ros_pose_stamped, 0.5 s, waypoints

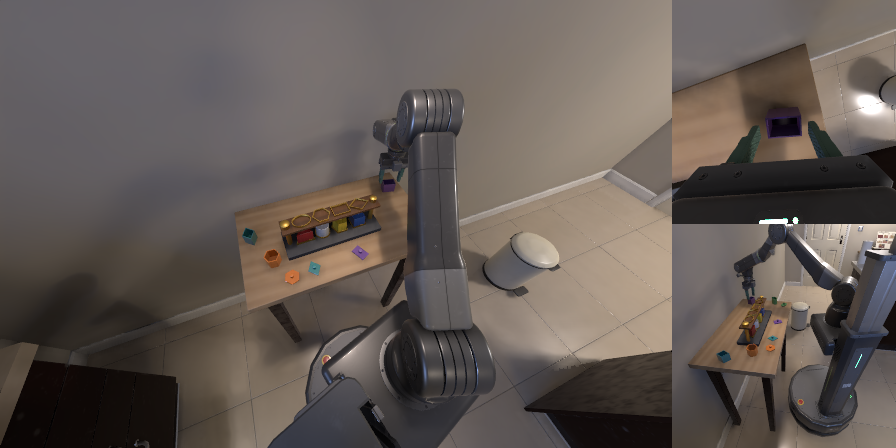R 484 524 880, 0 0 -100, 88 -47 0, 68. Base. Head 54 52. Camera -125 64 1519, 35 49 -79, 81 -58 0
pose: {position: {x: 0.4845, y: 0.5244, z: 0.8801}, orientation: {x: -0.858, y: -0.513, z: 0.001, w: 0.002}}
gripper: {position: 0.0678}
base: {forward: 0.0000, left: 0.0000, turn_left: 0.000}
head: {pan: 0.950, tilt: 0.915}

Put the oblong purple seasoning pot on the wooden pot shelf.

pose: {position: {x: 0.4851, y: 0.5254, z: 0.8550}, orientation: {x: -0.858, y: -0.513, z: 0.001, w: 0.002}}
